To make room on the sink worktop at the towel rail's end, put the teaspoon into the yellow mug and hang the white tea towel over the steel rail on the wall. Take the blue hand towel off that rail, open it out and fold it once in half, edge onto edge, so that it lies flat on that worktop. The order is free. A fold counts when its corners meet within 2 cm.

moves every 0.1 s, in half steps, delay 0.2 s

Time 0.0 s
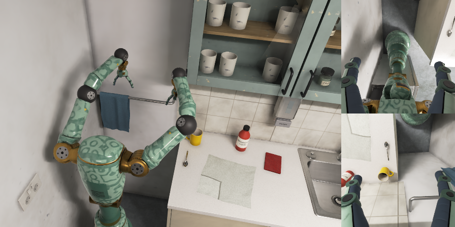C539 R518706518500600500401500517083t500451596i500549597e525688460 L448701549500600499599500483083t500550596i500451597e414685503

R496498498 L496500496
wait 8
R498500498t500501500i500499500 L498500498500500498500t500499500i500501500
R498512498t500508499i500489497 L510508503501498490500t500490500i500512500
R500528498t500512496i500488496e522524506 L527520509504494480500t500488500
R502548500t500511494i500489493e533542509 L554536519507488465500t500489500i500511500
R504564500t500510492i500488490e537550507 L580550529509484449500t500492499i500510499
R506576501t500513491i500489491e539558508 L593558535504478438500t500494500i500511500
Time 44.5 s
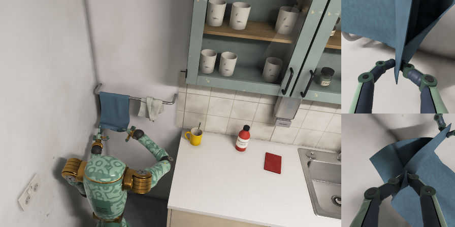C539 R441807576440542568429432480000t500505593i500506598e510801503 L401807583502462593507592538000t500503596i500493597e398838481

R500498498
hold
hold
Ri500459440
hold
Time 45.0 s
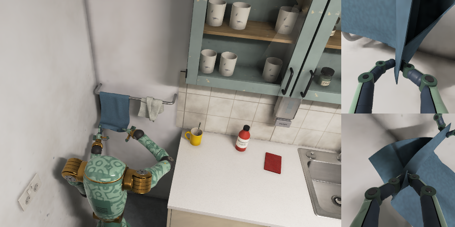C539 R441807576440542568430432480000t500506593i500507598e510801502 L401807583502462592507592538000t500503596i500493597e398838482

R498488496e496490500 L500488498e502490502
R498474496e494478499 L500474496e502474502
R500460496e494466497 L498460496e502462502
R500450498e494460499 L498450498e500456504
R498448498e492456499 L500448498e499456506
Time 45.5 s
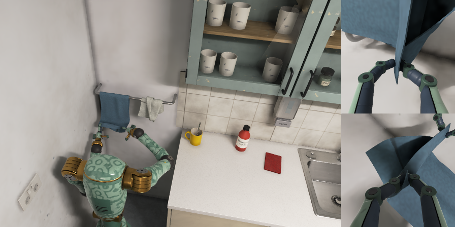C539 R441802576440542568430432480000t500506593i500507598e510796502 L401802583502462592507592538000t500503596i500493597e399833481

R498452498e494458499 L500452498e500456504
R500456498e494460497 L500458498e502456504
R500458498e494460497 L500458498e502456504
R498460496e494460497 L498460498e500456502
R498458496e494460497 L498458498e500456502
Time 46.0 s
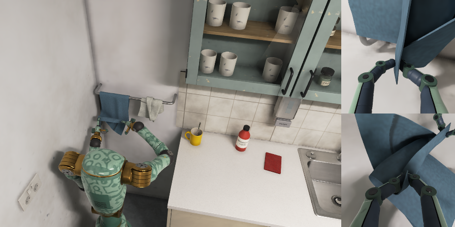C539 R441789576440542568430432480000t500506593i500507598e508785501 L401789583502462592507592538000t500503596i500493597e399821482

R500458498e494460499 L500458498e502456502
R500460498e494460499 L500460498e502458502
R500468498e494464497 L500466498e500458502
R500482498e494476495 L500480498e500468500
Re494492497
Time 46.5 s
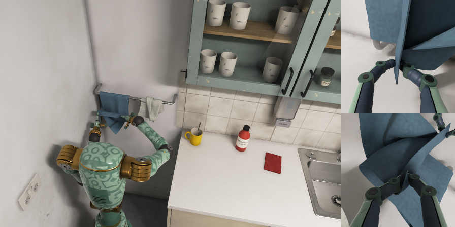C539 R441778576440542568430432480000t500506593i500507598e507774500 L401778583502462592507592538000t500503596i500493597e398809481

hold
hold
hold
hold
hold
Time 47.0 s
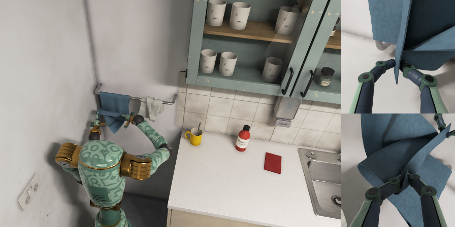C539 R441778576440542568430432480000t500506593i500507598e507773500 L401778583502462592507592538000t500503596i500493597e398807481

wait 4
R498496496500500502500 L498496496
R498486496495496514500 L498486496500502496500
R500470496489494527500 L500470496503502492500
R503444494489494531500 L501444494503504492500
R503420490489494533500 L499420490503504492500
